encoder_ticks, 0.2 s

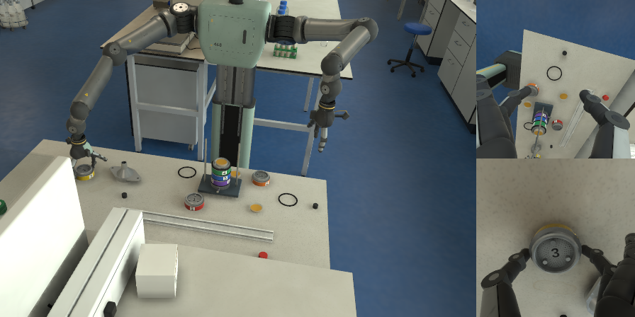R joints 70 44 -119 39 -50 20 -59, 545 -555 28, -1 -1 -100, -91 42 0, 79, tips 0 -50 145, 23 102 129, 0 47 147, -23 102 129. L joints 126 64 -133 104 -76 13 -44, 484 427 314, 0 -1 -100, 98 18 -1, 79, tips 0 49 145, 23 -102 129, 0 -48 147, -23 -100 131. Torso joints 884. Base. Camera 1869 276 1162, -81 -9 -58, -16 98 7
2848,2547,696,2494,1477,2278,1381,79,0,-50,145,23,102,129,0,47,147,-23,102,129,3478,2775,533,3226,1181,2191,1545,79,0,49,145,23,-102,129,0,-48,147,-23,-100,131,884,0,0,2048

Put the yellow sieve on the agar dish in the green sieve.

2848,2547,696,2494,1477,2277,1381,63,0,-45,146,23,100,131,0,31,146,-23,100,131,3477,2775,533,3226,1181,2191,1545,80,0,49,145,23,-102,130,0,-48,147,-23,-103,128,884,0,0,2048
